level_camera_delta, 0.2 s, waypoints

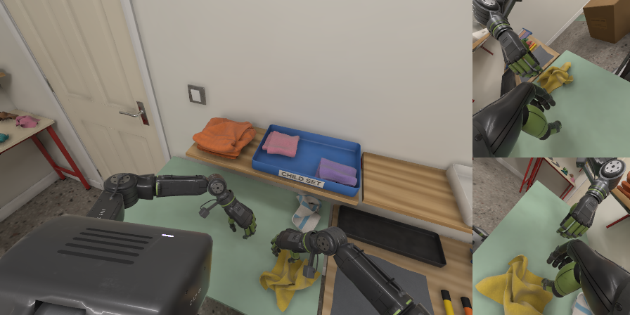R 165 780 362, 0 100 1, -83 0 56, 32, tips 15 23 125, 21 70 126, 4 70 125, -12 71 122, -28 72 109. L 15 790 459, 0 100 0, -86 0 51, 32, tips 15 -23 125, 21 -70 125, 4 -71 125, -13 -70 122, -28 -73 109. Base. Camera 923, 0 67 75, 100 0 0

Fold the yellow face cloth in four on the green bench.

R503500499500500500501t500500500i500499500m500500500r500500500l500500500 L503500499500500500501t500500500i500500500m500500500r500500500l500500500 B500467499
